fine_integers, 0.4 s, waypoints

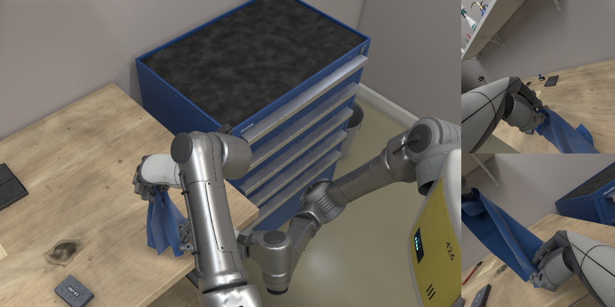R 648 -107 958, 89 24 -38, 26 -96 0, 14, tips 16 34 134, 25 67 135, 6 63 135, -11 63 131. L 687 -113 1158, 19 -14 -97, -97 9 -21, 0, tips 18 -46 133, 25 -61 135, 7 -60 134, -11 -56 131. Camera 518 481 1964, 2 -65 -76, -100 -4 1
64795,-10692,95833,-24690,-3318,-16618,1406,1593,3445,13381,2488,6678,13499,617,6264,13530,-1099,6322,13133,68710,-11290,115759,-20538,22825,-3672,0,1793,-4619,13290,2462,-6089,13514,652,-5992,13437,-1115,-5615,13137

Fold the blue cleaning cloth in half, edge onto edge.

64802,-10700,95828,-24688,-3318,-16621,244,1610,3849,13431,2490,6005,13605,617,5435,13540,-1099,5498,13141,68709,-11276,115766,-20537,22824,-3672,0,1791,-5191,13068,2363,-5493,13308,641,-5828,13368,-1116,-5609,13138
